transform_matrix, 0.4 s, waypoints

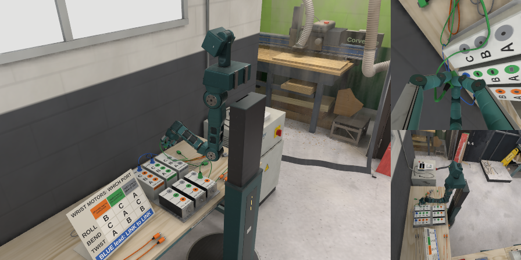R 457 7 224, 46 8 -88, -44 89 -15, 10, tips 0 -19 150, -1 -1 149, -17 10 150. Base. Camera -755 1187 1252, 56 -68 -48, -78 -63 -2
matrix: -0.771 -0.439 0.461 0.457 -0.457 0.886 0.079 0.007 -0.443 -0.150 -0.884 0.224; gripper: 0.010; thumb: 0.000 -0.019 0.150; index: -0.001 -0.001 0.149; middle: -0.017 0.010 0.150
base: 0.000 0.000 0.000

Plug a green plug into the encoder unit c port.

matrix: -0.778 -0.424 0.463 0.455 -0.455 0.889 0.049 0.059 -0.432 -0.172 -0.885 0.193; gripper: 0.000; thumb: -0.001 0.002 0.138; index: -0.005 -0.003 0.147; middle: 0.004 -0.013 0.132
